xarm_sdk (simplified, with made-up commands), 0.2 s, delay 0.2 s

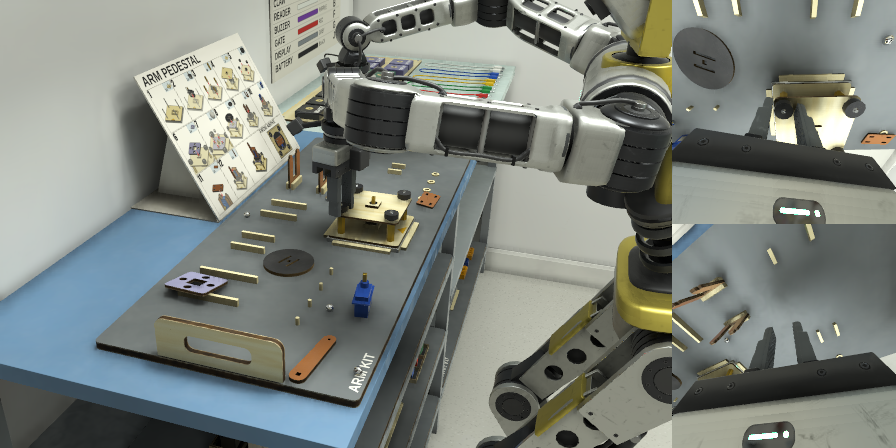R 553 -218 103, 0 0 -100, -23 -97 0, 25. L 473 62 77, 0 0 -100, -22 -98 0, 31. Base. Camera 97 1110 588, 31 -84 -44, -94 -35 1
right.set_servo_cartesian([553.1, -218.1, 102.8, 179.7, 0.0, -13.1])
right.set_gripper_position(195)
left.set_servo_cartesian([472.6, 62.4, 76.6, -179.8, 0.0, -12.6])
left.set_gripper_position(237)
base.move(0.0, 0.0, 0.0)

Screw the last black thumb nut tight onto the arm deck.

right.set_servo_cartesian([553.3, -218.2, 102.7, 179.7, 0.0, -13.1])
left.set_servo_cartesian([473.0, 62.3, 76.6, -179.8, 0.0, 39.3])
